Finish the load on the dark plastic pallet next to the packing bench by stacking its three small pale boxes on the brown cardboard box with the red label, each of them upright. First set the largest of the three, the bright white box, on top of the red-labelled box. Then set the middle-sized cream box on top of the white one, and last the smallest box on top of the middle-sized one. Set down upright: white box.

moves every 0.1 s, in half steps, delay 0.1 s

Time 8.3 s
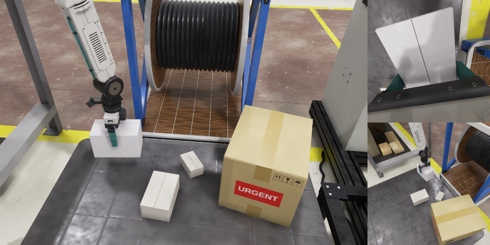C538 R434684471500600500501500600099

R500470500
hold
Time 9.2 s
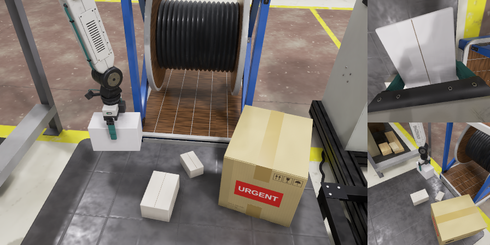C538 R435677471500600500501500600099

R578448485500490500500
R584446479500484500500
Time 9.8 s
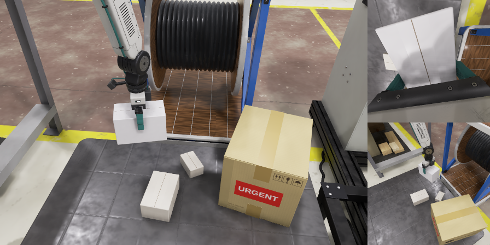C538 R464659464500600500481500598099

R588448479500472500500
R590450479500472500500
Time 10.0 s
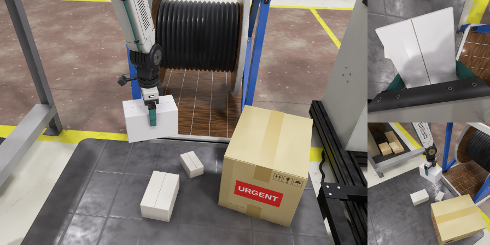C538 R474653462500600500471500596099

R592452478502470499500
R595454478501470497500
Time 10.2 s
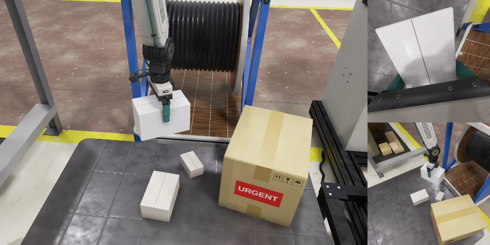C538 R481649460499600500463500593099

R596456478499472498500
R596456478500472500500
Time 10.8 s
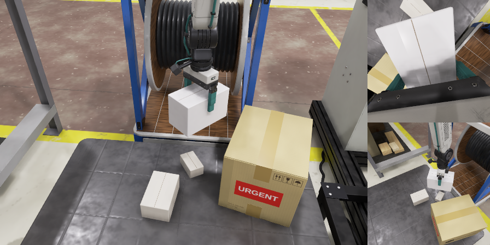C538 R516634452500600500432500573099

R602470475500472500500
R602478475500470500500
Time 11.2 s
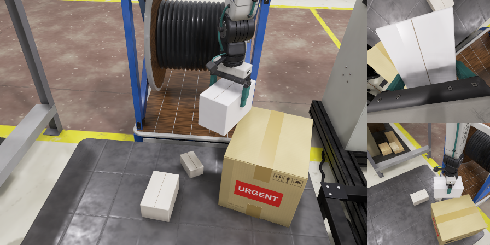C538 R539629447499600500417499556099

R603496472499474498500
R603504474500478500500
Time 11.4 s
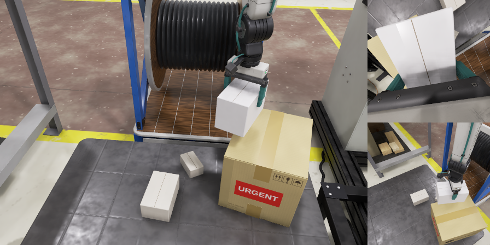C538 R547628445500600500414500550099

R600514476500484500500
R581530479500490500500
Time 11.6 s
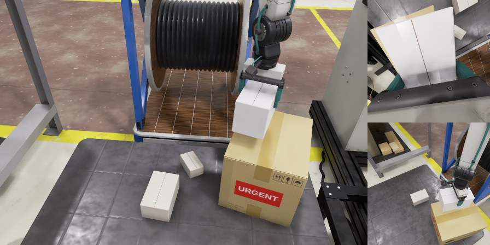C538 R562629442500600500409500541099

R560546485500494500500
R531548491
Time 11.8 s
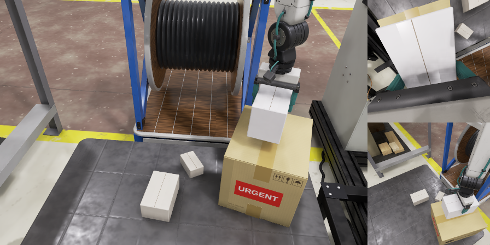C538 R568632440500600500408499538099

R509542495
R501532497
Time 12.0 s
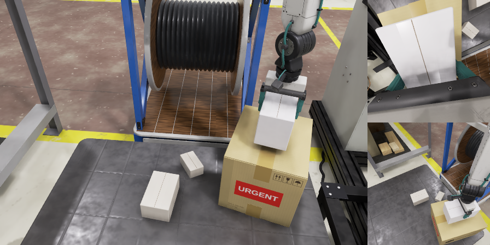C538 R573638439499600500407499537099

R499520498
R498508501
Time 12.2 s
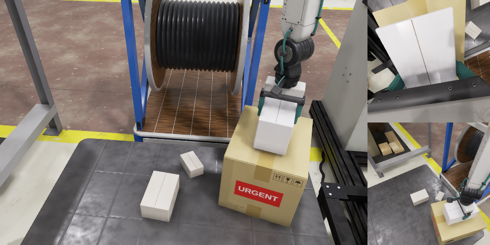C538 R573642439500600500407500537099

hold
R500500500
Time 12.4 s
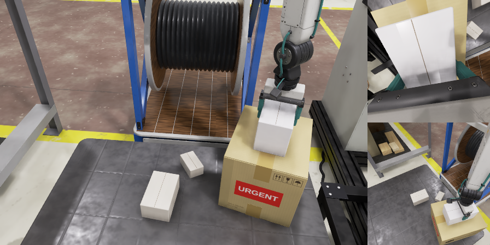C538 R573643439500600500407500537099

hold
R500502500500500500511
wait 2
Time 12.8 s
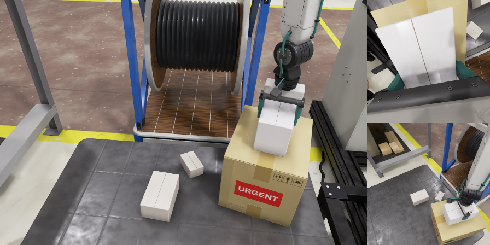C538 R573643439500600500407500537099

hold
R500502500
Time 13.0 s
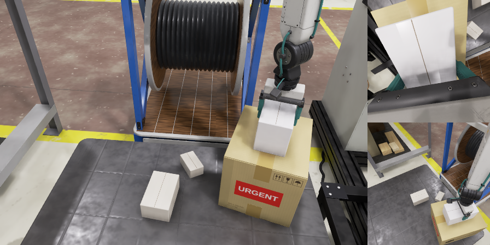C538 R573643439500600500407500537099

hold
hold
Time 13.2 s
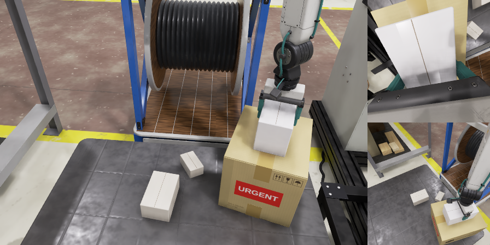C538 R573643439500600500407500537104

hold
hold
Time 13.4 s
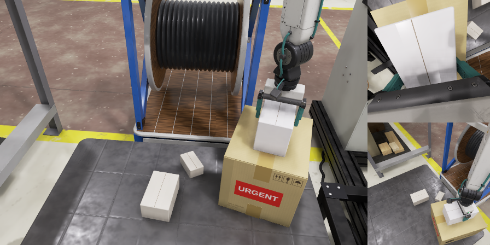C538 R573644439500600500407500537110

hold
R499476498
R499452498
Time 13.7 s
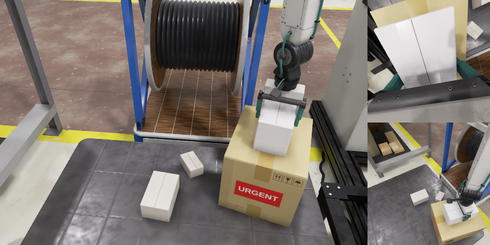C538 R573644439500600500407500537110

R498434501
R494428501
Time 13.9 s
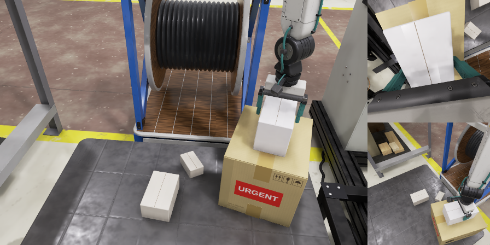C538 R573638439500600500407500537110

R470440495
R444456488
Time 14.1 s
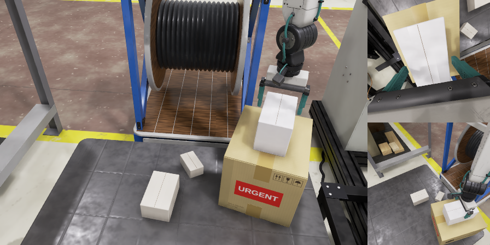C538 R572630439500600500407500537110

R422466484500498500500
R409472481
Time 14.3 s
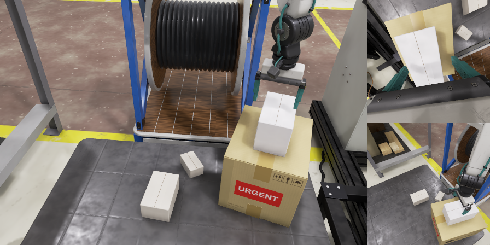C538 R566625437500600500407500537110

R403476482500498500500
R401482483500496500500
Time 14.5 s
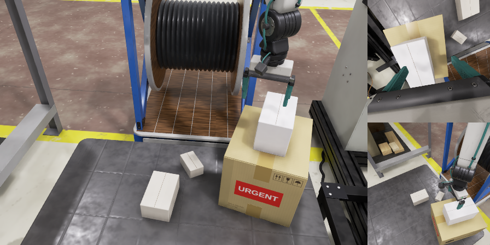C538 R556622435500600500407500537110

R401496481500496500500
R401514481501496502500
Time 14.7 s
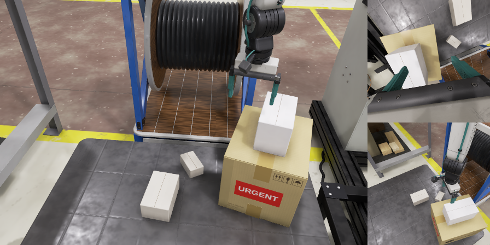C538 R545619433500600500406501535110

R408534482501496502500
R413550484500496500500
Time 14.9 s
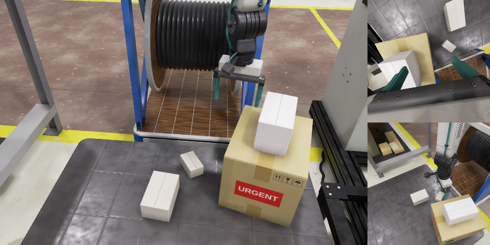C538 R531622431500600500406500533110

R418560486500496500500
R424566487500496500500
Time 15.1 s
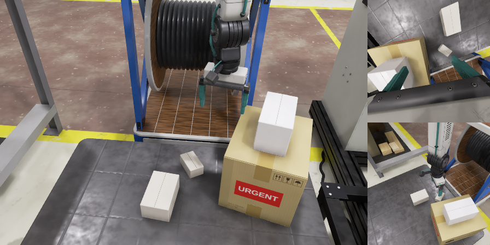C538 R524626429500600500405500532110

R432574485500496500500
R438578485500496500500
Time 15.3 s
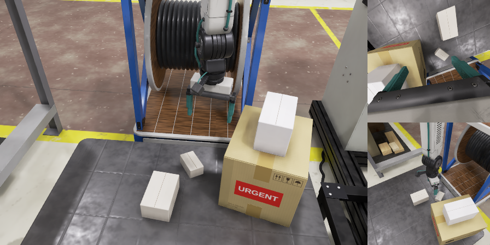C538 R515634428500600500405500530110

R441582485498496501500
R444584486498496501500
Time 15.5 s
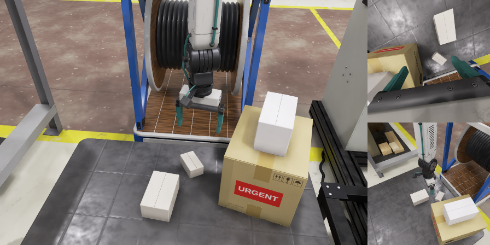C538 R508643427500600501404500529110

R446584487498496501500
R446586487498496501500
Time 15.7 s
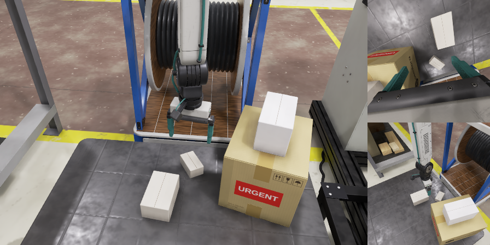C538 R500655425500600500404500527110

R447586489500496500500
R449586488500496500500
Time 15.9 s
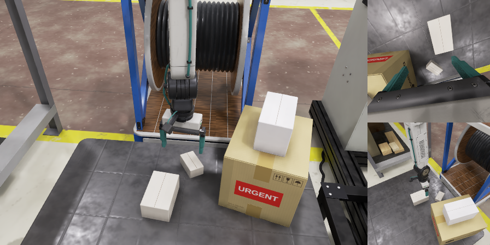C538 R494665424500600500403500525110

R452588489498496501500
R452588491
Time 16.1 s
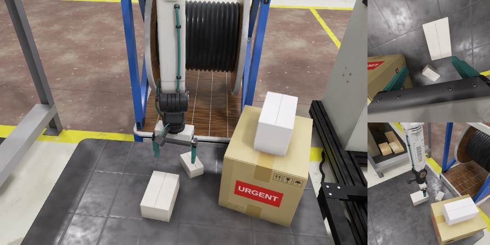C538 R489672423500600500403500524110

R455586492500498500500
R461582491
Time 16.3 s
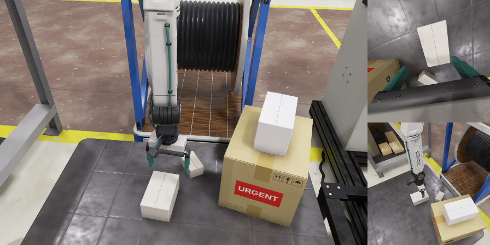C538 R484682422500600500403500523110

R474566493
R487546497
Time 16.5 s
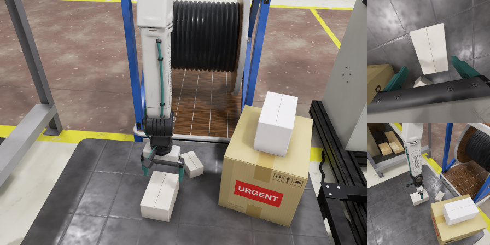C538 R479694421500600501403500522110

R495522498
hold
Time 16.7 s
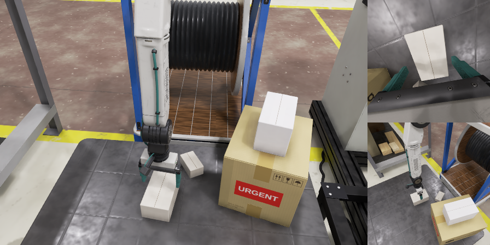C538 R478697420500600501403500522110

hold
hold
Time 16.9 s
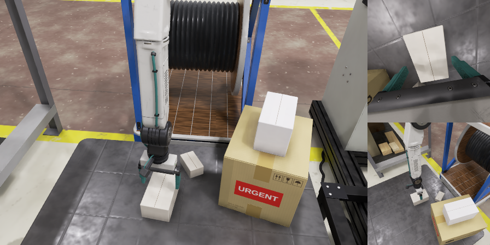C538 R478698420500600500403500522110

R498516501500498500500
R496532502
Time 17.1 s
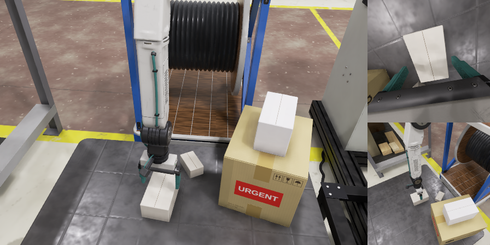C538 R478698420500600500402500522110

R496540502
R497542499
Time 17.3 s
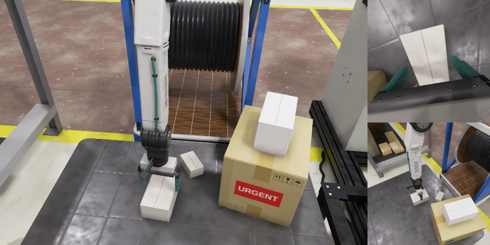C538 R477703420500600500402500522110

R498544501
R500544500
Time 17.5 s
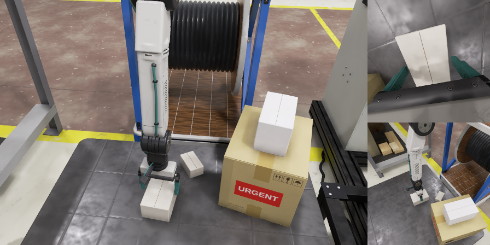C538 R477709420500600501402500522110

R500538500
R500530500
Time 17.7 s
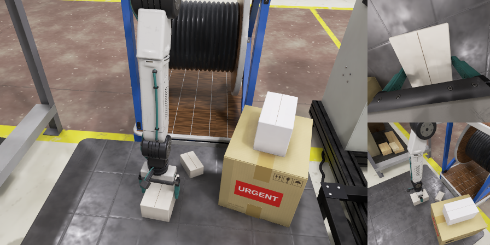C538 R477713420500600501402500522110

R500516500
hold
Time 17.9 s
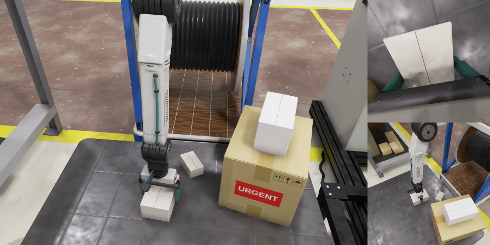C538 R477716421500600501402500522110

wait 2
R500500500500500500497
hold
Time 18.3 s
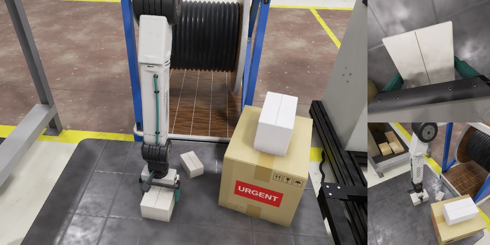C538 R477716420500600500402500522110

hold
R500500500500500500497
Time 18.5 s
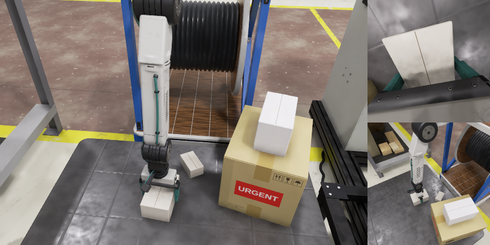C538 R477716420500600500402500522107

hold
R500500500500500500497
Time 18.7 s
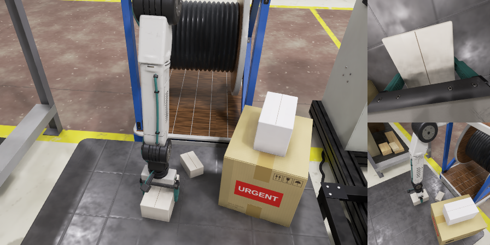C538 R477716420500600500402500522105

hold
R500500500498500501497
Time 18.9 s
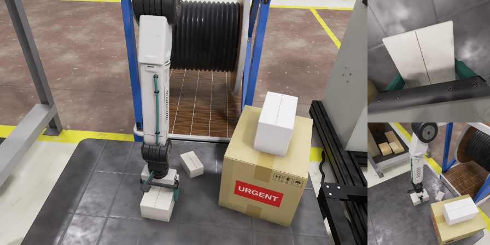C538 R477716420500600500402500522102

hold
R500500500500500500497
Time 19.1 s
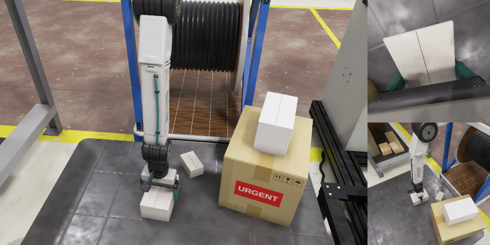C538 R477716420500600500402500522100

hold
R500500500500500500497
R500486500
R500462500
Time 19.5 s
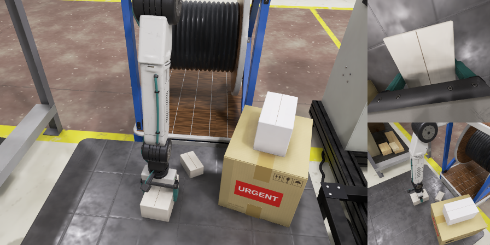C538 R477716420500600500402500522099

R501434497
R502406499
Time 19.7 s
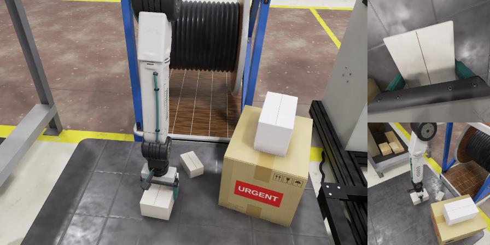C538 R477710420500600500402500522099

R500398500
R497406499
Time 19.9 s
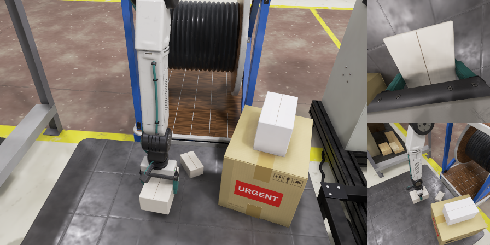C538 R477699420500600499402500522099

R498434501
R500470500
